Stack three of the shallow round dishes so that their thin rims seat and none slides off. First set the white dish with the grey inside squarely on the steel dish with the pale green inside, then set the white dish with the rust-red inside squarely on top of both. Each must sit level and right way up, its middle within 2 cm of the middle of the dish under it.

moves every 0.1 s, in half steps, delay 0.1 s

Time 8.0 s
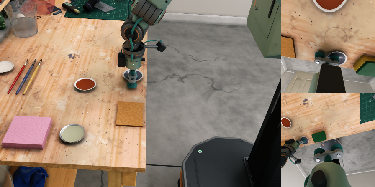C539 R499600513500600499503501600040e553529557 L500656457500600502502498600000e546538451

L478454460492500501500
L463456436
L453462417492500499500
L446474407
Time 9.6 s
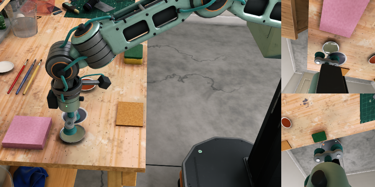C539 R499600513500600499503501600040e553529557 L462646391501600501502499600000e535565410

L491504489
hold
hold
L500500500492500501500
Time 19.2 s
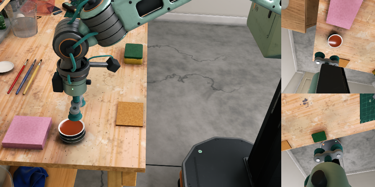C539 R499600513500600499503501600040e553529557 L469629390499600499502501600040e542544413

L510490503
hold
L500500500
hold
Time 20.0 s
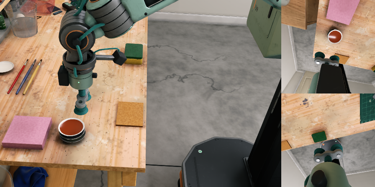C539 R499600513500600499503501600040e553529557 L471627391500600500502500600040e543543414

hold
hold
hold
hold
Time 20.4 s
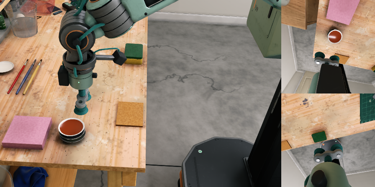C539 R499600513500600499503501600040e553529557 L471627391500600500502500600040e543543414

done
